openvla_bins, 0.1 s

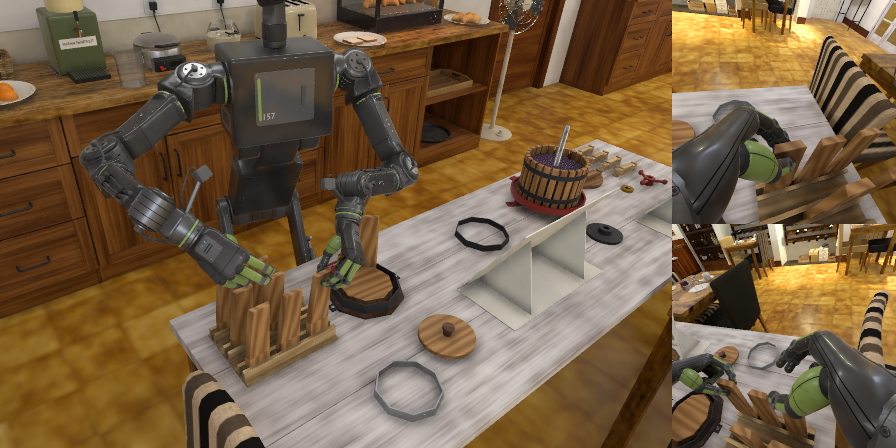R -145 81 1005, 51 35 79, 63 47 -62, 34, tips 15 23 124, 23 71 126, 6 71 125, -10 40 66, -21 39 60. L -29 119 1152, -63 77 9, -60 -55 58, 8, tips 16 -37 125, 22 -61 124, 5 -60 122, -10 -40 66, -21 -39 60. Base. Camera 1679, 4 -83 -55

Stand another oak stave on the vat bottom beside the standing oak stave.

128 128 128 128 128 128 90 128 128 128 128 128 128 128 128 128 128 128 128 128 128 128 131 121 126 128 132 131 0 128 128 128 128 128 128 128 128 128 128 128 128 128 128 128 128 128 128
